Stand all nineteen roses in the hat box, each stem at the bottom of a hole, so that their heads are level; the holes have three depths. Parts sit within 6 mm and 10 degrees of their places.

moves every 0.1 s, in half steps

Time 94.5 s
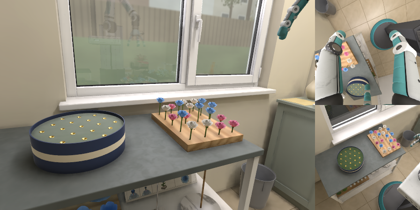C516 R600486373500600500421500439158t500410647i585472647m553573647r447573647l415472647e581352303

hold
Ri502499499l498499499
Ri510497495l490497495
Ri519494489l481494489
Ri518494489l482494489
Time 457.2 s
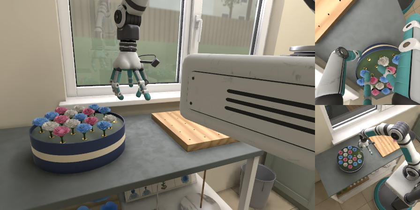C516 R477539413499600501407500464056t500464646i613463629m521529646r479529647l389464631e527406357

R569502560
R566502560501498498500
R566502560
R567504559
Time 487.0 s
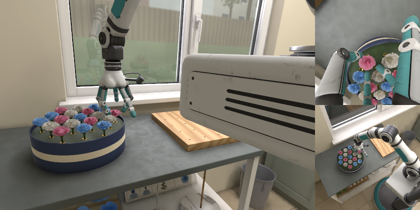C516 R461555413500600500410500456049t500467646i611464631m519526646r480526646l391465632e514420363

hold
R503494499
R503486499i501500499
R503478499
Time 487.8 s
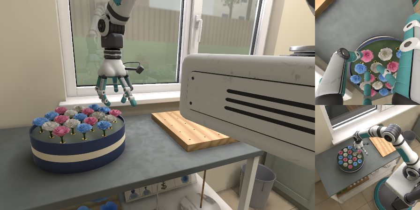C516 R461544413500600500410500456049t500467646i613463629m519526646r480527646l387464629e517415360

R507440500
R514438500t500496500m502503500r498503500
R526440500t500493500m504506500r496506500
R539448498t500490500m506509500r494508500
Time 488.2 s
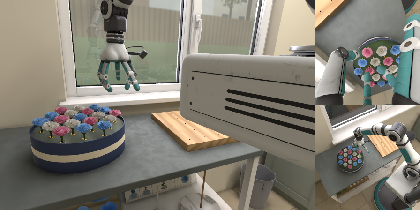C516 R465531413500600500410500456058t500462646i613463629m522530646r478530646l387464629e523408356

R553458495t500489500m507510500r493509500
R561468493t500489500m507510500r493510500
R564476493t500489500m507510500r493510500
R564478493t500489500m507509500r493510500
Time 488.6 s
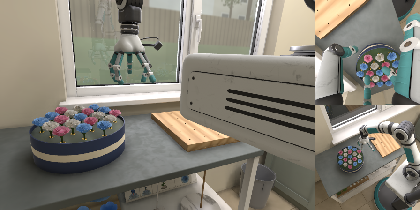C516 R478525411500600500410500456086t500448647i613463629m530541646r470541646l387464629e532401352

R565478494t500489500m507509500r493510500
R567480495t500490500m506508500r494508500
R565480494t500494500
R564478495r498503500
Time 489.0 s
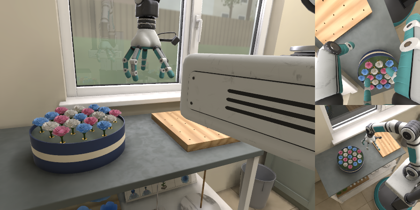C516 R492521410500600500410500455108t500438647i613463629m536550646r463550647l387464629e540396347

R565478494
R563482494
R559484497
R552486497
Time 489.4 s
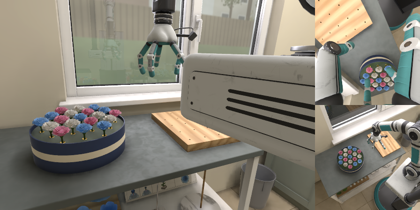C516 R505517410500600500410500455109t500437647i613463629m537550646r463551647l387464629e548392342

R544486497
R537486497
R527490498
R518496497
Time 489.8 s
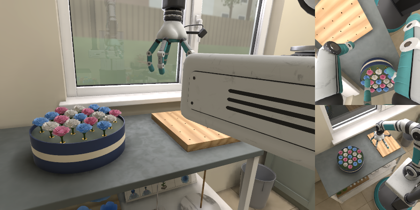C516 R512515409500600500410500456109t500437647i613463629m537550646r463551647l387464629e552390339

R508498498
hold
hold
hold
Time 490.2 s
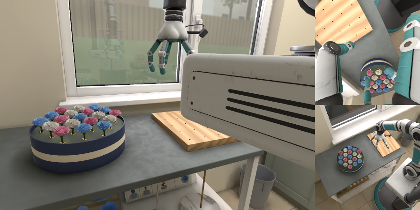C516 R512515409500600500410500456109t500437647i613463629m537550646r463551647l387464629e552390339

hold
hold
hold
hold
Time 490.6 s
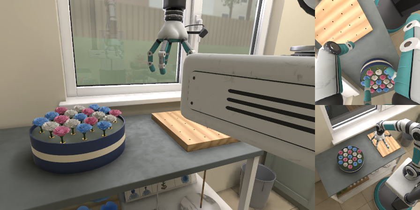C516 R512515409500600500410500456109t500437647i613463629m537550646r463551647l387464629e552390339

done
